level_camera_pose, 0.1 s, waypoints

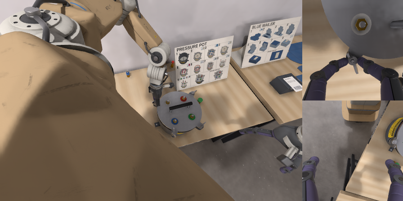R 368 455 75, 0 100 0, -57 0 82, 126, tips 0 -74 146, 0 74 147. L 22 627 359, 0 100 0, 23 0 -97, 16, tips 0 17 145, 0 -16 146. Base. Head 55 60. Camera 798, 0 87 50, 100 0 0
R592614269500600500443500582126t500500500i500500500 L506657340500600500523500403016t500500500i500500500 B500500500 E500500

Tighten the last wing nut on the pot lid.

L506656340500600500573500431051t500519500i500481500 E499500
